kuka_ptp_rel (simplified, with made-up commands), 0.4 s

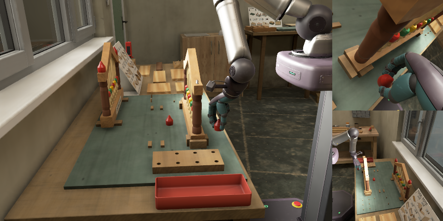R joints 19 63 40 128 75 -66 -9, 373 20 80, -4 9 -99, 41 -91 -10, 23, tips 15 28 124, 23 66 125, 6 66 125, -10 42 56, -22 42 51. Torso joints 731. Base. Camera 583 987 510, -2 -94 -35, -100 3 -3

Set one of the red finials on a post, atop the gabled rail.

PTP_REL {A1 0.34, A2 -0.21, A3 0.43, A4 0.23, A5 0.19, A6 -0.23, A7 -0.21}
GRIP(8.3)
SET_torso({t1 7.0})
